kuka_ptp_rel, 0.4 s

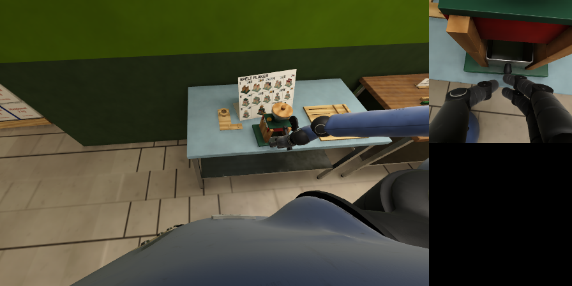R joints 77 79 -122 119 -26 -35 -155, 564 -512 49, 41 -3 -91, -7 -100 0, 6, tips 0 -15 176, 15 14 178, -15 14 178. Torso joints 924. Base. Camera 123 -24 892, 53 -11 -84, -20 -98 -1

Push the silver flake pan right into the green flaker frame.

PTP_REL {A1 0.09, A2 -0.15, A3 0.18, A4 -0.18, A5 -0.30, A6 0.14, A7 0.20}
GRIP(6.0)
SET_index({index_x 0.0, index_y -1.1, index_z -0.1})
